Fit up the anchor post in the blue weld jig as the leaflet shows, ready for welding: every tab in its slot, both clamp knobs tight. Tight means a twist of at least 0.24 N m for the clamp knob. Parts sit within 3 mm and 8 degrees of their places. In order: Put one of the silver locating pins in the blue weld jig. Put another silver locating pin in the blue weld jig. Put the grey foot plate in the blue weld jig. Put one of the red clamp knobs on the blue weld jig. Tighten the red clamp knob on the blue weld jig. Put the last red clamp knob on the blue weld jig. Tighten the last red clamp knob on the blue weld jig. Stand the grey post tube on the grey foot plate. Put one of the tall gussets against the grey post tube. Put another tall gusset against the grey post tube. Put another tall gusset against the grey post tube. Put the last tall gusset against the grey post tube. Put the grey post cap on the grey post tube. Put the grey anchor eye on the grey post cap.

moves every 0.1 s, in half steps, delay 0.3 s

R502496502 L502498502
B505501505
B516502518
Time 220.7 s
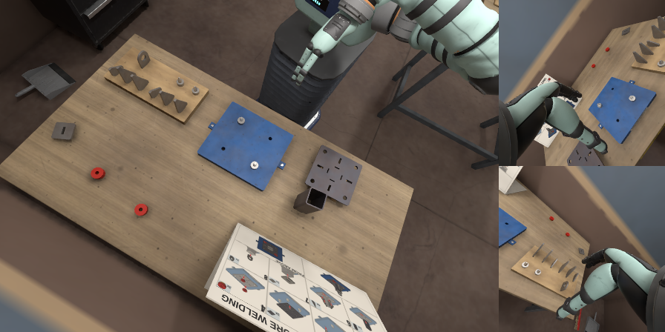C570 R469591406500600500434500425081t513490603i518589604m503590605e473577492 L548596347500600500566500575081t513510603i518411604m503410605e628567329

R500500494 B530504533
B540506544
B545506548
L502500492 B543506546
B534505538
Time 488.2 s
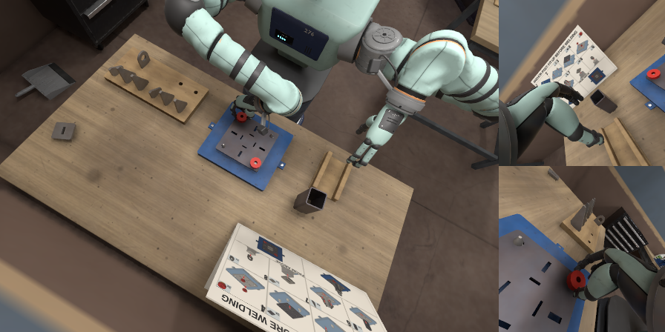C570 R516655347500600500420500560015t506521604i518560606m506537559e479593375 L578609306500600500538500593068t513501604i517421605m503420605e657590330

Rt503497500i497503500
Rt502495500i499504500
Rt498496500i502503500
Rt490499500i509501500
Rt483504500i515497500
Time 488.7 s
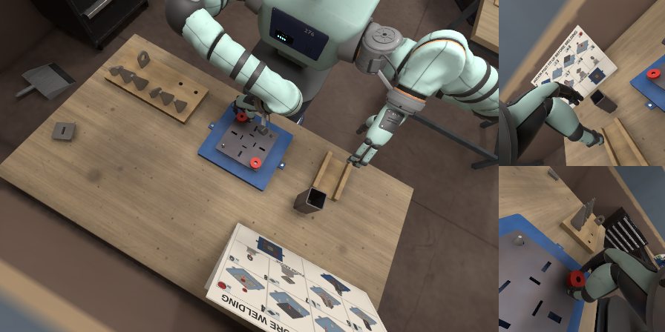C570 R516655347500600500420500560019t514519605i511563606m506537559e479593375 L578609306500600500538500593068t513501604i517421605m503420605e657590330

Rt482508499i517493499
Rt489509499i510492499
Rt499510499i502490499
Rt506512500i495489499
Rt509512499i493489498
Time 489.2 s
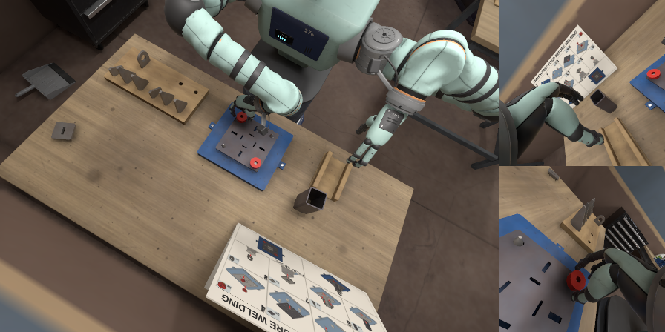C570 R516655347500600500420500560016t497520604i528561605m506537559e479593375 L578609306500600500538500593068t513501604i517421605m503420605e657590330

Rt509507500i495492498
Rt509506500i495493498
Rt509506500
Rt509506500i494493498
Rt509506499
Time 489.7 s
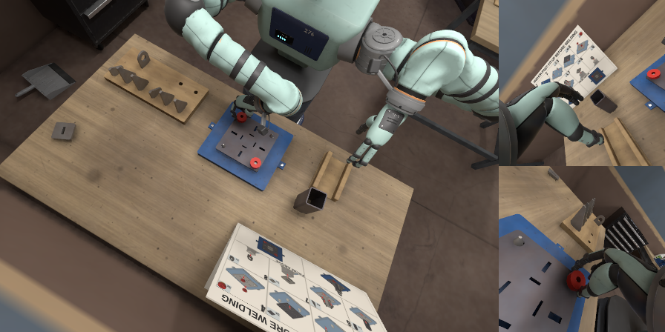C570 R516655347500600500420500560006t498527604i528555605m506537559e479593375 L578609306500600500538500593068t513501604i517421605m503420605e657590330

Rt509507499i494493498
Rt509507499
Rt509508499
Ri496492497
Rt500498500i500502500
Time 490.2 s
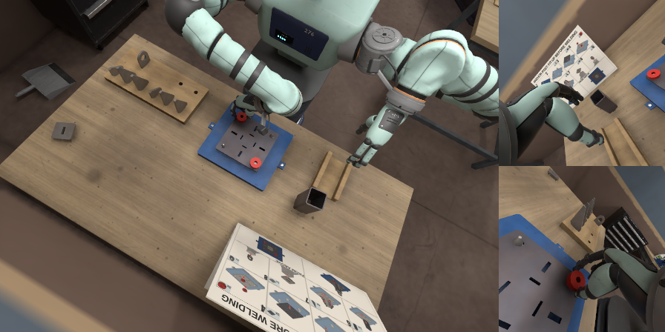C570 R516655347500600500420500560011t501524604i524557606m506537559e479593375 L578609306500600500538500593068t513501604i517421605m503420605e657590330

Rt498496500i502504500
Rt497496499i503504500
Rt496499500i504501500
Rt495502500i505498500
Rt494504500i506496500
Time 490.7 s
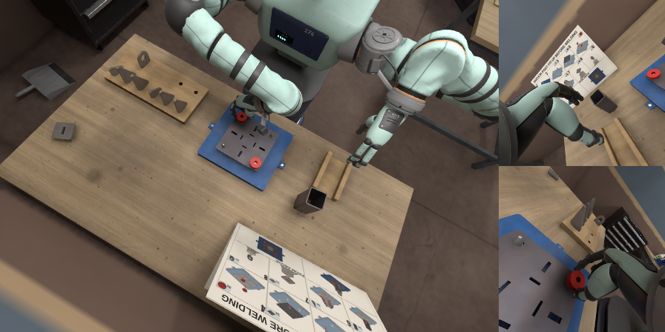C570 R516655347500600500420500560016t501521605i524561606m506537559e479593375 L578609306500600500538500593068t513501604i517421605m503420605e657590330

Rt496505500i504495500
Rt500507500i500494500
Rt506510500i495491499
Rt509511499i493489497
Rt510507500i494492498
